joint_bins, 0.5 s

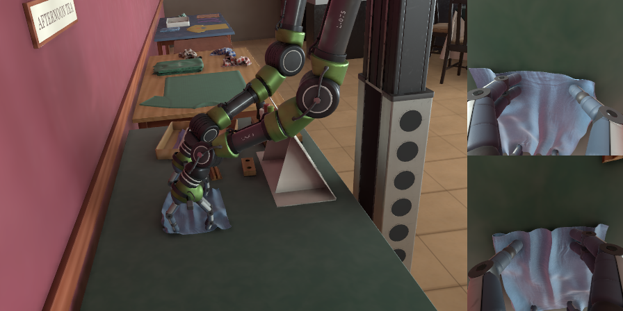R joints -19 7 59 -24 -30 -145, 509 -101 17, -1 0 -100, -100 0 1, 75, tips 0 -46 146, 12 46 147, -12 47 147. L joints -19 7 59 -25 -30 -143, 509 95 16, -1 0 -100, 100 1 -1, 75, tips 0 47 145, 12 -45 146, -12 -46 146. Torso joints 840. Base. Camera 454 1189 743, -7 -90 -42, -99 11 -7

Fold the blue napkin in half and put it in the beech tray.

128 128 129 128 128 128 218 128 122 128 128 132 127 128 130 128 128 128 129 128 128 128 149 128 128 128 128 127 129 128 128 128 128 128 128 128
